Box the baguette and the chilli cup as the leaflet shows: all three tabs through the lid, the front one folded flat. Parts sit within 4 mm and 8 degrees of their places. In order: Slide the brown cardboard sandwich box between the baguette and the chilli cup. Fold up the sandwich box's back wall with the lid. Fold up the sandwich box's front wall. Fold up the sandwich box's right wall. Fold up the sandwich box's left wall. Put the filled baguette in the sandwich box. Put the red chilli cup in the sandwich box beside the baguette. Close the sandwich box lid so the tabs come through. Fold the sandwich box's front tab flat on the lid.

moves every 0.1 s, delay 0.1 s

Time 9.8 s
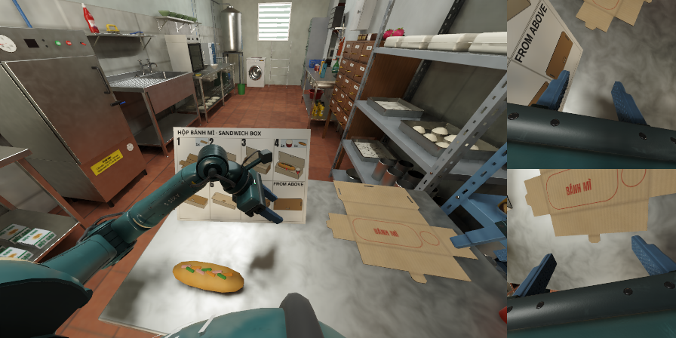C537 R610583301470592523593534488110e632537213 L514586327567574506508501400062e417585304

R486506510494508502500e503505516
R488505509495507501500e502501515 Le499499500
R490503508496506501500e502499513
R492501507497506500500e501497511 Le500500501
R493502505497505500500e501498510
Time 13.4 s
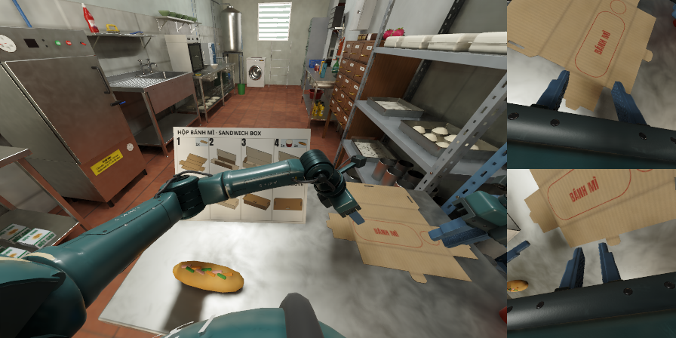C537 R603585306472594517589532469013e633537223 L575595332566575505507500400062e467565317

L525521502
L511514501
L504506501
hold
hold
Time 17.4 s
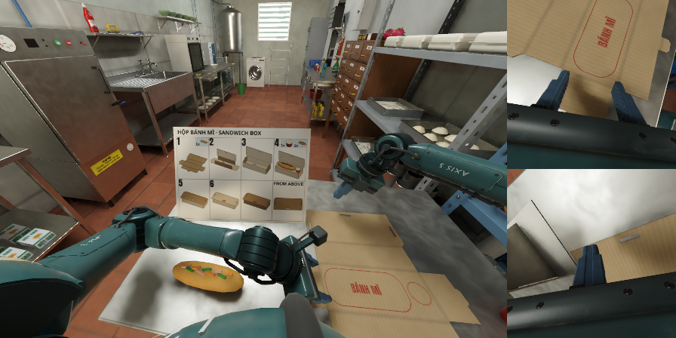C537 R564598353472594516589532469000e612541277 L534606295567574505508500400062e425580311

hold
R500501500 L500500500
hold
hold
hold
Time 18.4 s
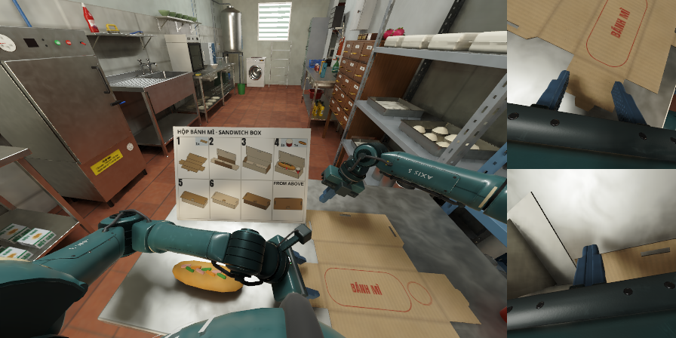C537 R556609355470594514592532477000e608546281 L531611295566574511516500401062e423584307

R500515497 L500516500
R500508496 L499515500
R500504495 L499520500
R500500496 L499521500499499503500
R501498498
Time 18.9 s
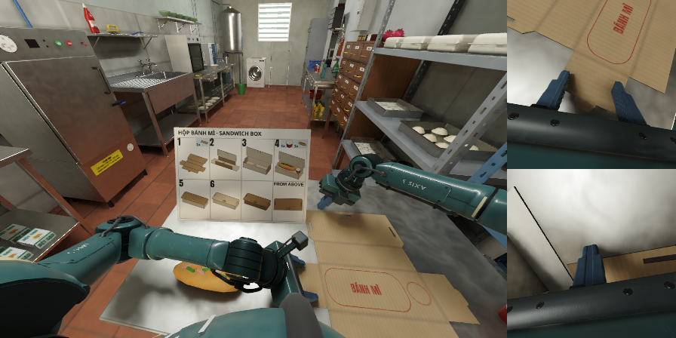C537 R556613353470594515592532477000e609548281 L532613295569571512516500401062e422586306

R502493500
R501488501
R500480500
R500474498
R500467494
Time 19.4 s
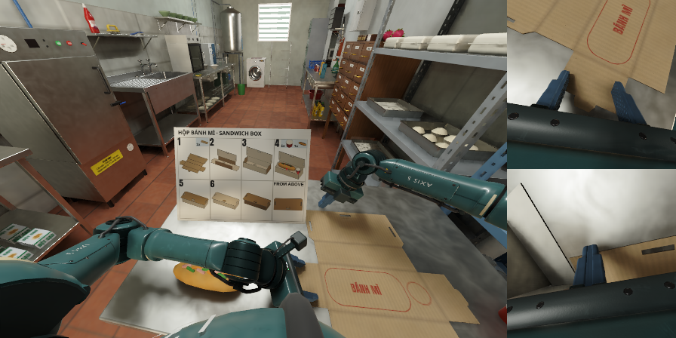C537 R556605352470594515592532477000e610544280 L532613295569571512516500401062e421586305

R500464490
R500463487
R499466484
R499474486
R500486492
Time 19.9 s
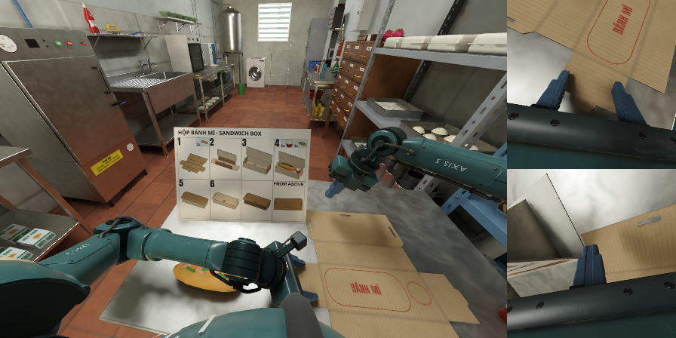C537 R556588346470594515592532477000e615536275 L532613295569571512516500401062e421586305

R501509506
R503528518
R503540525
R503538524
R502525516
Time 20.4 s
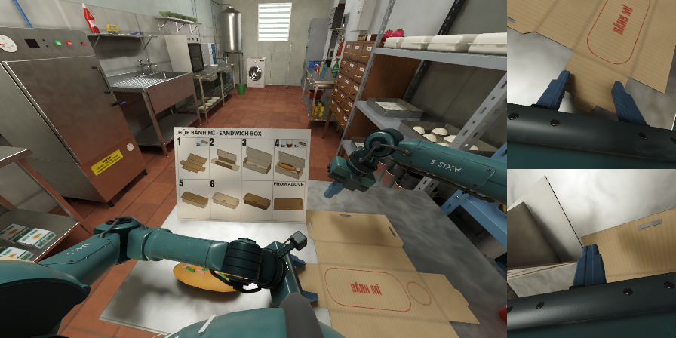C537 R556599353470594514592532477000e610542280 L532613295569571512516500401062e421586305

hold
hold
hold
hold
hold
R502502502
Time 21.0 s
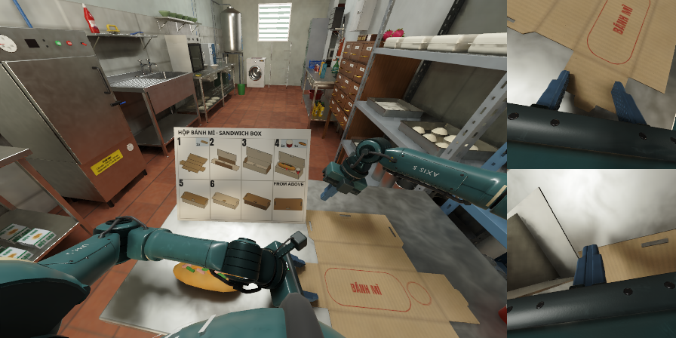C537 R557601354470594515592532477000e610543280 L532613295569571512516500401062e421586305

hold
hold
hold
R501515503
R501528505
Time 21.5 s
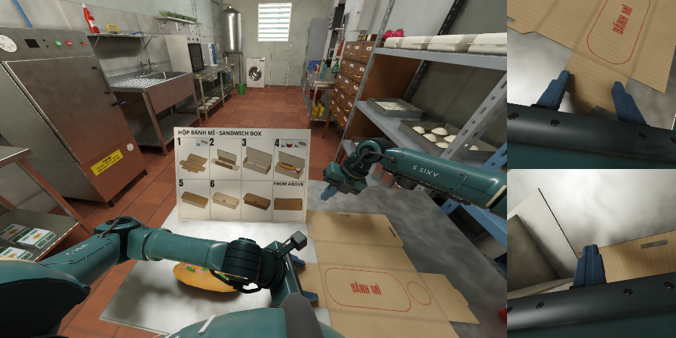C537 R557605355470594514592532477000e609544281 L532613295569571512516500401062e421586306

R501530504
R501521501
R501515500
R501512500
R501507501
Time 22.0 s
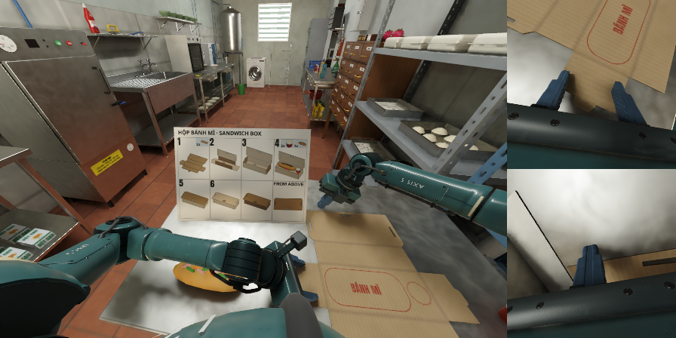C537 R557613356470594515592533477000e608549282 L532613295569571512516500401062e421586306

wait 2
R501504499
R501503498
R500502495e503496498
R500502493
R500502495
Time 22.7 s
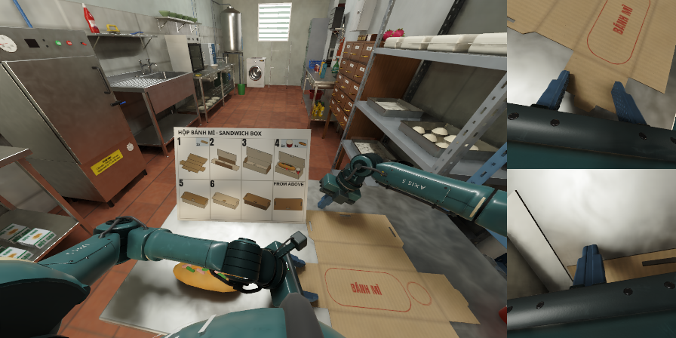C537 R557613354470594515592533477000e609548280 L532613295569571512516500401062e421586305

R501501499
R501501500
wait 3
R501501500
R501501499
hold
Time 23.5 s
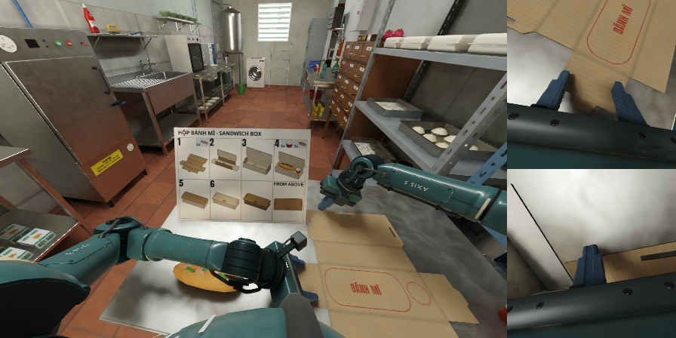C537 R557613353470594515592533477000e609548280 L532613295569571512516500401062e421586305

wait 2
R501502499
hold
R501501499
R501499499
R501494499
R501489499
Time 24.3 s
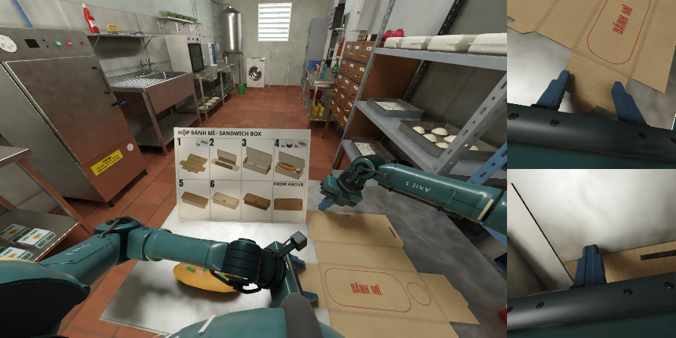C537 R557612353470594515592533478000e610547279 L532613295569571512516500401062e421586305

R501482498
R500475496
R500468493
R500464489
R499463486
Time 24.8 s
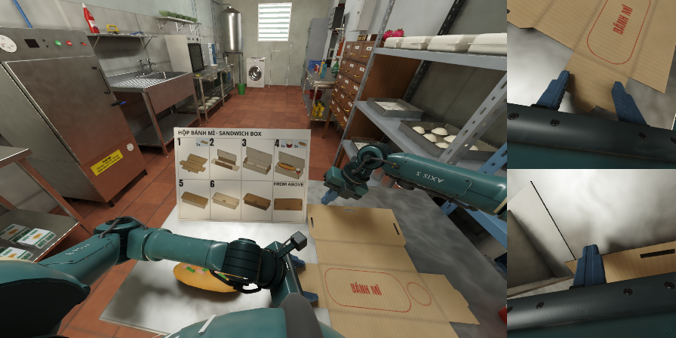C537 R557600350470594515592532477000e613541277 L532613295569571511516500401062e421586305

R499466484
R499475486
R500487492
R501508505
R502527518
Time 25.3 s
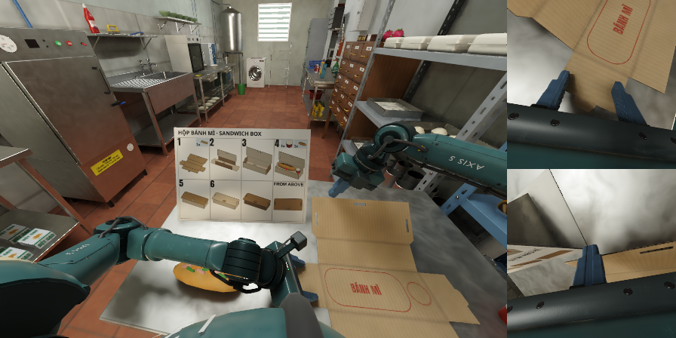C537 R556587344470594515592532477000e615537274 L532613295569571512516500401062e421586305

R503539525
R503539525
R502525517
R501510507
R501502502
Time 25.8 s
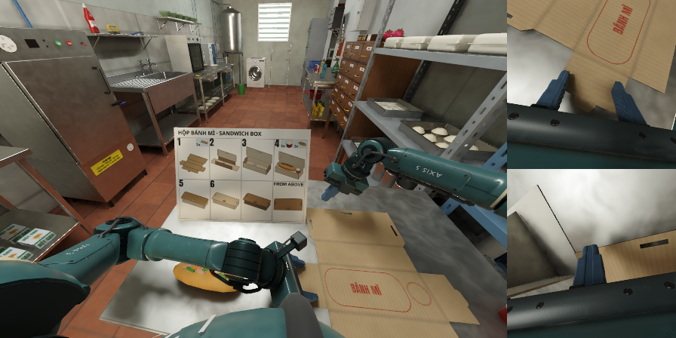C537 R557601354470594514592532477000e610543280 L532613295569571511516500401062e421586305

hold
hold
R501501501
R504505502495497499500
R510513503488491497500
R514519504482487495500
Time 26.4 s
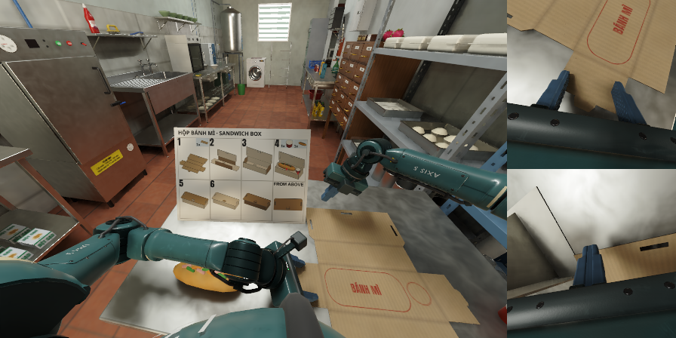C537 R559604354472596506594529480000e606544283 L532613295569571512516500401062e421586306

R515520504480486495500
R511518501484488496500
R506516497492494498500
R503513495
R502508494500500500500
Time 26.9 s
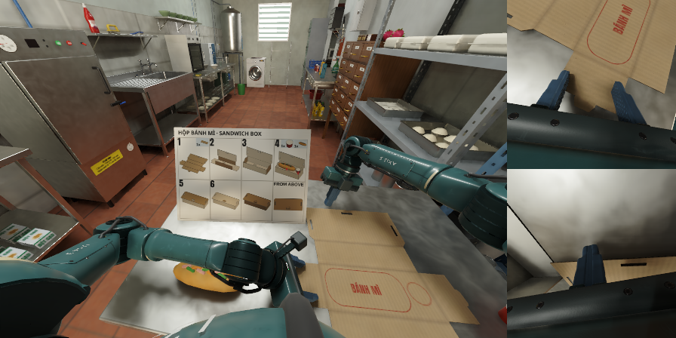C537 R563612354478596481597521490000e594548292 L532613295569571512516500401062e421586305

R500503495
R500498497
R500494498
R501490499
R500486497498500500500
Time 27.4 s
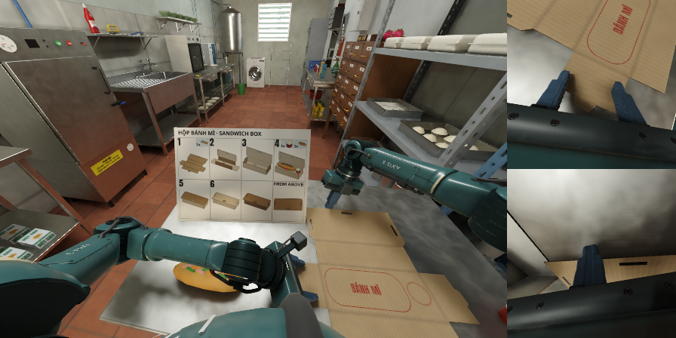C537 R563610352478596482597521490000e596546290 L532613295569571511516500401062e421586305

R500481496497500500500
R500478494496500501500
R500475492496500501500
R500474490496499501500
R500473488497499500500
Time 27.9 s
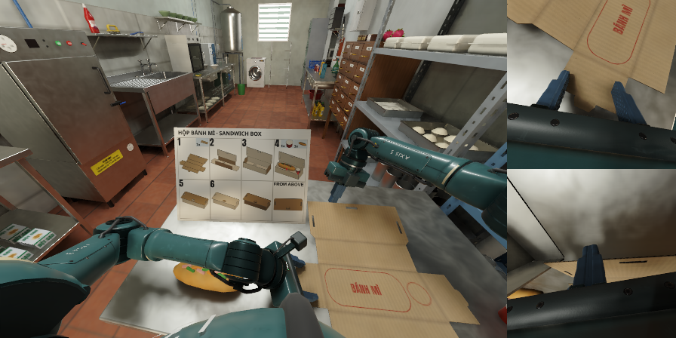C537 R562598348477594476597521489000e599541290 L532613295569571512516500401062e421586305

R499475486497500500500
R499476484497500501500e511485492 Le505505497
R499482487
R500491494
hold
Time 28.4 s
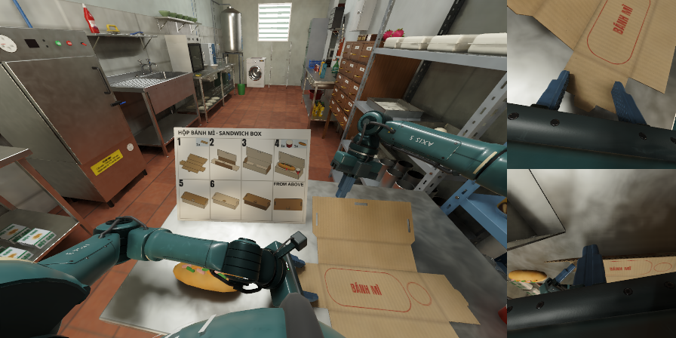C537 R562587341477594473597520489000e603535286 L532613295569571512516500401062e421586305

R501501501
hold
R501495495499500500500
R500485485498500500500
R499478475499500500500
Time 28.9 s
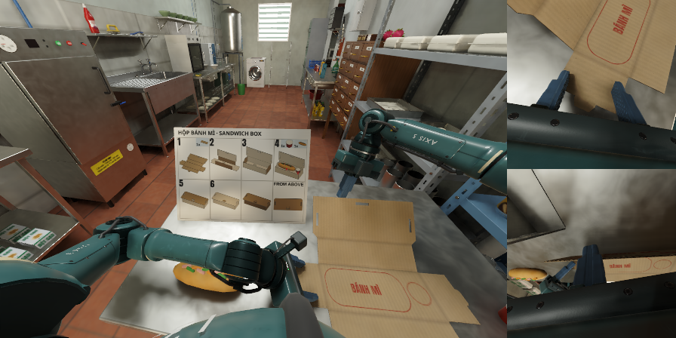C537 R562584338477593472597520488000e605534285 L532613295569571511516500401062e421586305

R498477468501500500500
R497481463503500500500
R497486460504500500500
R498495460503500500500
R499505460502500500500
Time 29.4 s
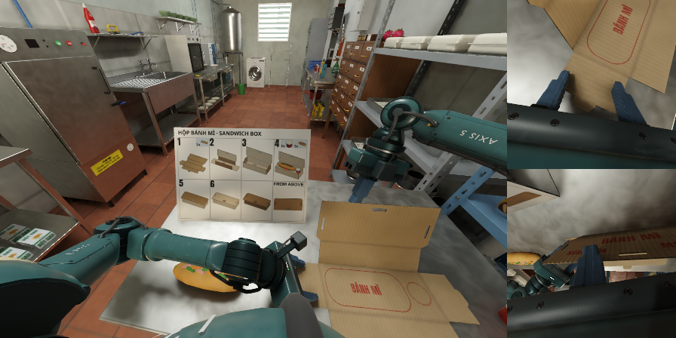C537 R560575321478595477597520489000e618530271 L532613295569571512516500401062e421586305

R505515461504500501500
R516526461508498501500
R519528465513497502500
R512529471515497502500
R505530478515497501500
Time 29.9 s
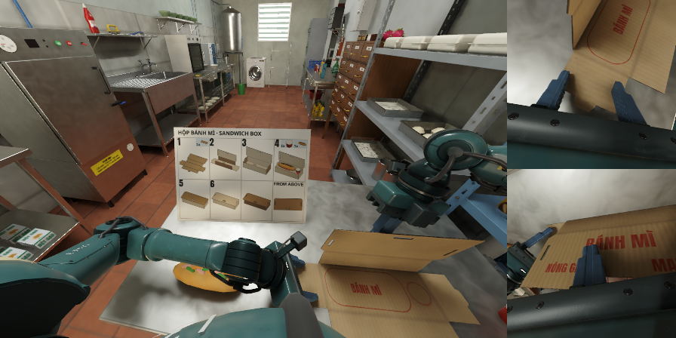C537 R565585302477597492597523495000e630536248 L532613295569571512516500401062e421586305

R503531484514496501500
R504530489513496501500
R505529494511496501500
R505527498509496501500
R504524501507496501500
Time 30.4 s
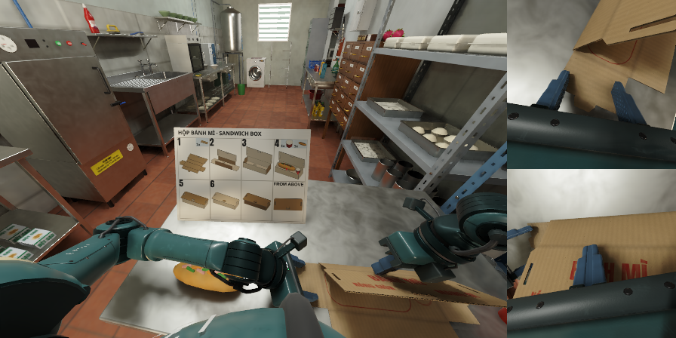C537 R567600295475596513597524507000e633540233 L532613295569571512516500401062e421586305

R504519501506497501500
R504515502505498501500
R503510501503498500500
hold
R501499501499501500500
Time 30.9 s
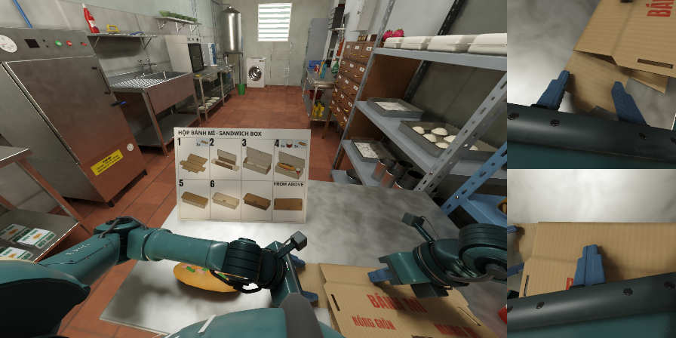C537 R568607295473594520596524514000e633542229 L532613295569571512516500401062e421586305

R499492501496503500500
R497483501493504500500
R496474501491504499500e499492517
R496469505489504499500e498489524
R496466510486504499500
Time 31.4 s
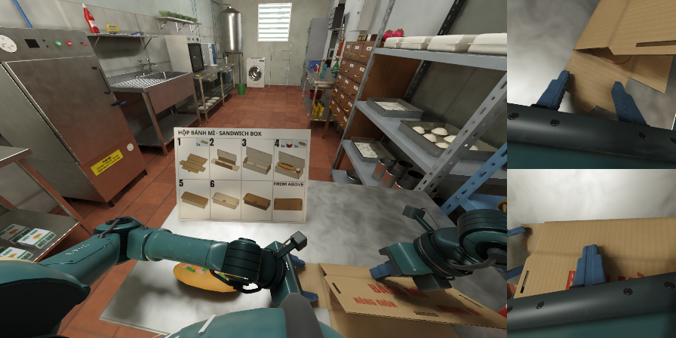C537 R567599295475596512597524507000e632539236 L532613295569571512516500401062e421586305

R497465517484504499500
R498466523483504499500
R494469528483503499500
R485471531485502500500
R484476533488502500500
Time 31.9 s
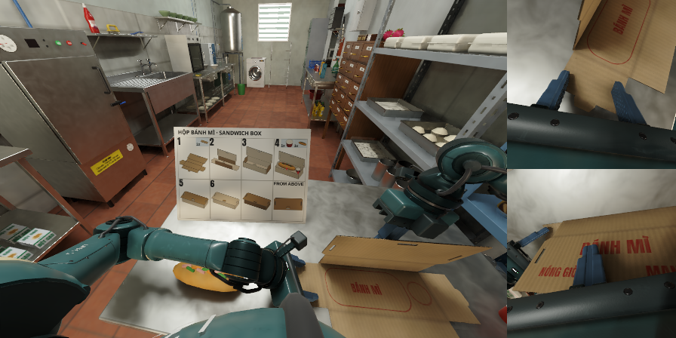C537 R563579307477596484597522493000e625533259 L532613295569571512516500401062e421586305

R491483533492502499500
R499490533495501499500
R502494532497500500500
R502497525
R501500513
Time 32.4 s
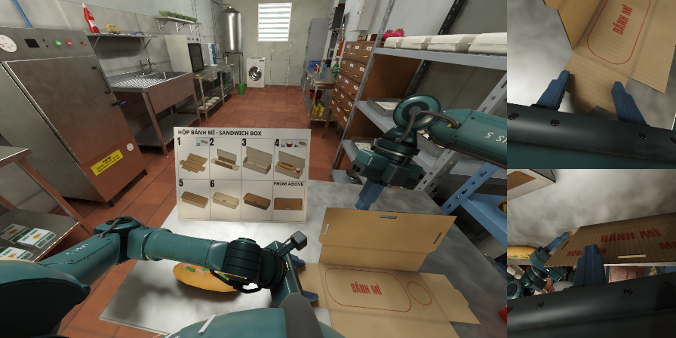C537 R560573322477594475597521489000e615530274 L532613295569571512516500401062e421586305

R501501504
hold
hold
R501486501e499491500 L499513500
R501471499e499483498 L499505500
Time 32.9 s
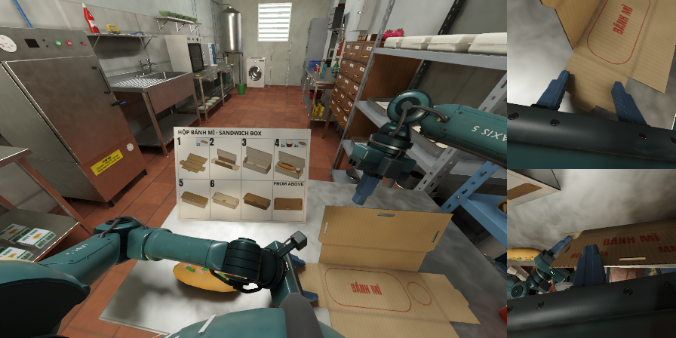C537 R560571323477594476597521489000e615529274 L532613295569572511516500401062e421586306

R498462489 L499496500
R494467476 L499487500
R492496467 L500475500
R493528466 L500472500
R495540472 L501480500
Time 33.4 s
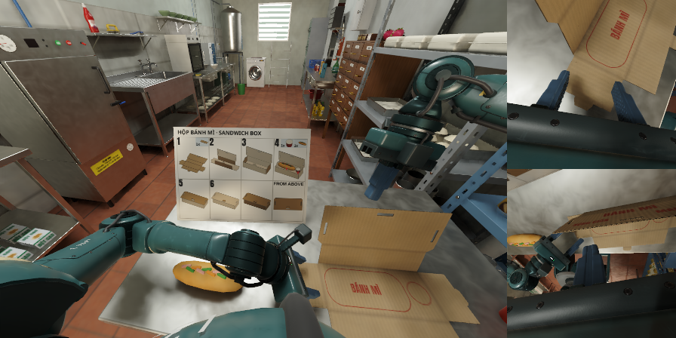C537 R557567310477594476597521489000e619526268 L531603295566574511517500401062e425582309

R496532482
R497518491
hold
hold
hold
hold
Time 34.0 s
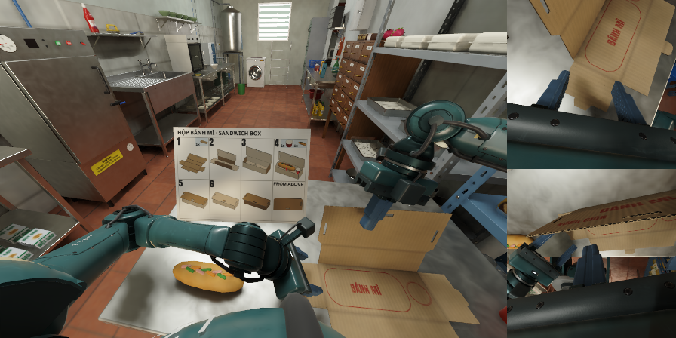C537 R557573306477594476597521489000e621529265 L531603295566574511517500401062e426582310

hold
R499500499
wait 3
B496500496
B484502486
B468504471
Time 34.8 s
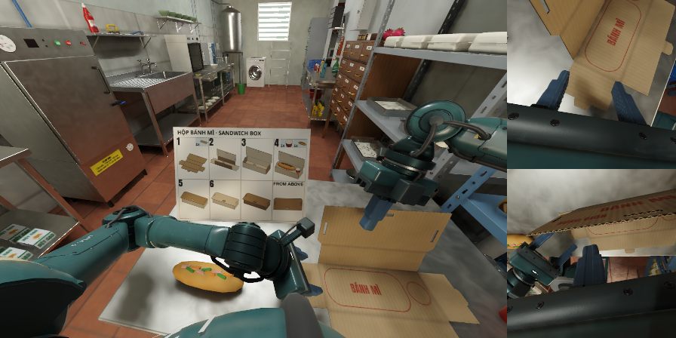C537 R556573306477594475597521489000e621529264 L531603294566574511517500401062e425582309

B454507458
B446508451
B445508450
B451507455
R500501500 B462505465
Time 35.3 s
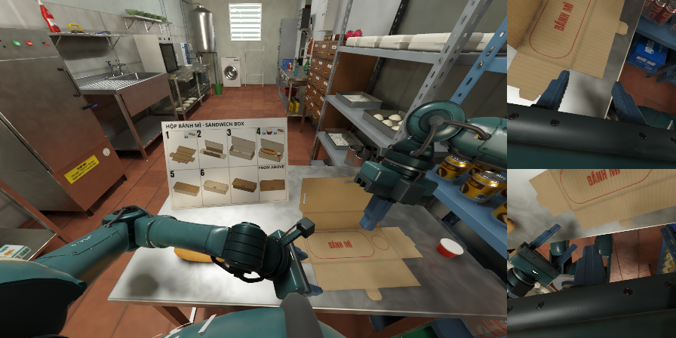C537 R556573306477594476597521489000e621530261 L531603295566574511517500401062e426582309

B479503480
hold
hold
hold
hold
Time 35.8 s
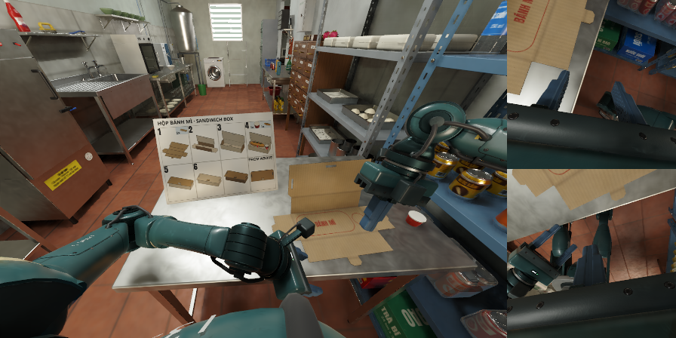C537 R556573306477594476597521489000e621530265 L531603295566574511517500401062e426582309

hold
hold
R494515498503494502500 L497500514500498500500
R486532496506488505500 L494500530500495500500
R479549494508483507500 L490500546500493500500
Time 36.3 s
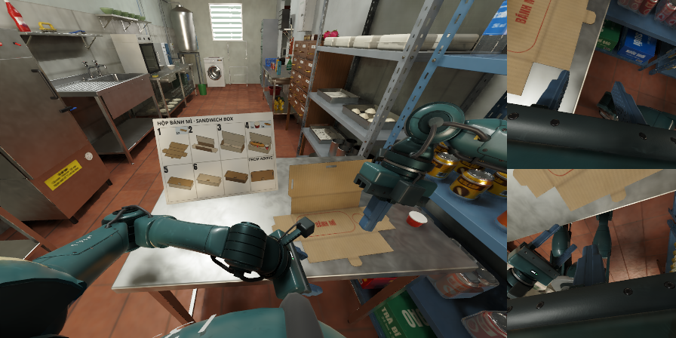C537 R555577305477594477597523495000e621533265 L530603298566574513519500402062e423581310

R477556494509480508500 L488499554500492500500
R479550494509482508500 L487499559500491500500
R484536496507487506500 L488499557500491500500
R491519498504493503500 L490500547500493500500e490489503
R497507499 L492500535501495500500e494491503
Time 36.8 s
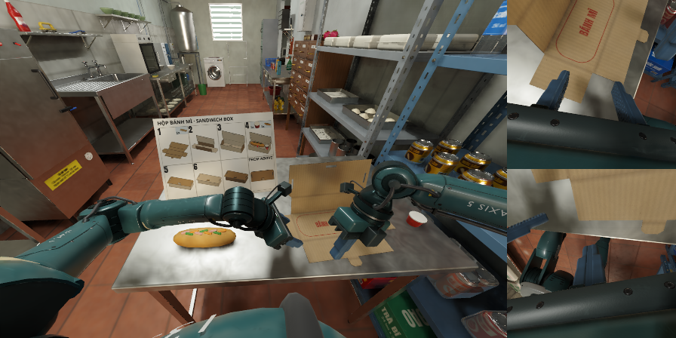C537 R545600303471594482591533527000e620544267 L524602328563574522534499406062e415574311

L496500518501497500500
hold
L500500501
hold
hold
hold
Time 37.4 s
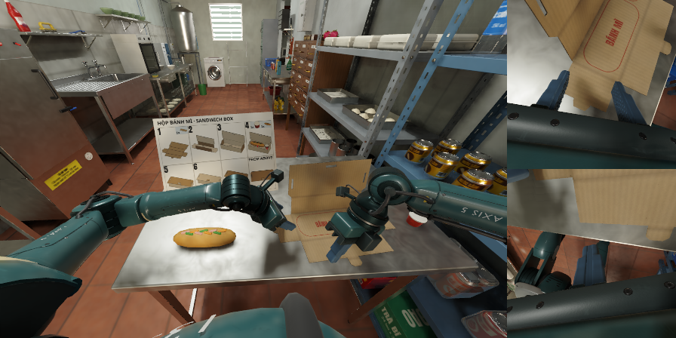C537 R545600303471594482591533527000e620544266 L523602333562574525536500407062e415573311

R500500501
hold
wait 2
R500511501 L499512500
R501522501500499500500e499505501 L498524501
R501526501 L498527501
